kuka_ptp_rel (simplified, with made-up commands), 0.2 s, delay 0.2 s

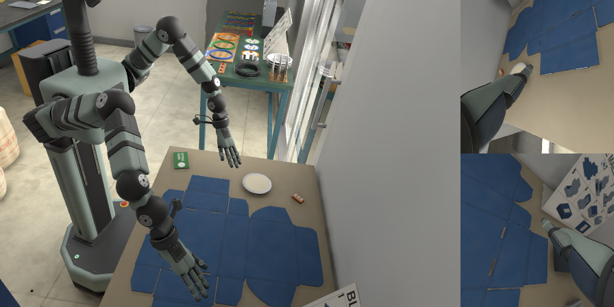R joints 121 -3 -49 76 -44 -14 26, 601 -381 903, -15 5 -99, 95 -26 -16, 24, tips 47 87 63, 22 118 85, 4 129 86, -15 122 82. L joints 142 -10 -5 110 -22 -7 -19, 503 130 878, -16 10 -98, -84 50 19, 24, tips 46 -87 63, 22 -119 84, 3 -129 86, -15 -122 82. Torso joints 655. Base. Camera 809 -748 1628, -23 75 -62, 93 36 9

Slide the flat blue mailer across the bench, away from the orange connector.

R: PTP_REL {A1 -3.51, A2 1.80, A3 2.54, A4 -7.34, A5 2.06, A6 -4.14, A7 4.24}
R: GRIP(24.2)
L: PTP_REL {A1 -3.07, A2 -0.13, A3 6.77, A4 -6.54, A5 6.57, A6 -4.03, A7 0.35}
L: GRIP(24.3)
SET_torso({t1 -1.2})
